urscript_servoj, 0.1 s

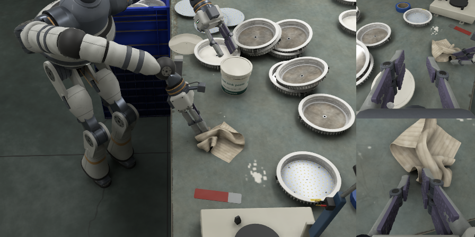R joints 141 6 50 72 105 40 25, 625 -11 786, 49 18 -85, 57 -80 16, 21. L joints 162 55 58 120 -118 -47 66, 554 184 949, 82 -22 -53, -26 -97 0, 39. Torso joints 345. Camera 1235 -724 1761, -50 50 -71, 72 70 -2
servoj([2.4667, 0.0996, 0.8656, 1.2481, 1.8406, 0.7023, 0.4310]) # right
rq_move(211) # right
servoj([2.8198, 0.9588, 1.0056, 2.1007, -2.0543, -0.8131, 1.1600]) # left
rq_move(172) # left
set_torso([0.345])

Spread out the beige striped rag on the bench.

servoj([2.4570, 0.0934, 0.8630, 1.2369, 1.8354, 0.6952, 0.4325]) # right
